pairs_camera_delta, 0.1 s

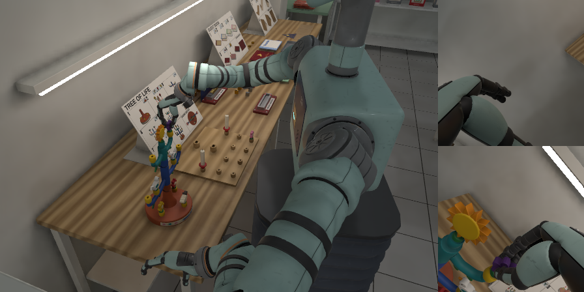R -163 -71 1105, -3 82 58, -96 -19 22, 7, tips 14 28 105, 19 47 106, 4 49 105. L -123 302 798, -42 70 58, 90 40 17, 81, tips 13 10 103, 18 -89 104, 3 -90 105. Base. Camera 925, 0 -80 -60

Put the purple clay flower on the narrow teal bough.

R: position x=+0 y=+0 z=+0 grip=-1 thumb thumb_x=+0 thumb_y=-1 thumb_z=+0 index index_x=+0 index_y=+1 index_z=+0 middle middle_x=+0 middle_y=+1 middle_z=+0 | L: position x=+0 y=+0 z=+0 | base forward=+0 left=+0 turn_left=+0.0
